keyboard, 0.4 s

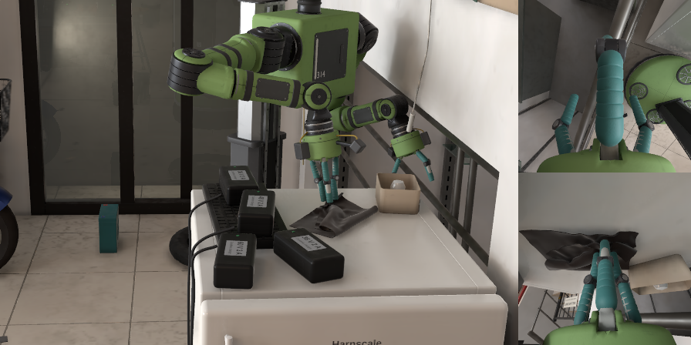R 177 627 1785, 19 97 -15, 5 14 99, 17. L 481 737 2228, 37 88 -30, -63 0 -78, 102. Camera 1513, 1 31 95, 100 -3 0

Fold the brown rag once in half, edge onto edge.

R> d5 r35 s8 i1 j1
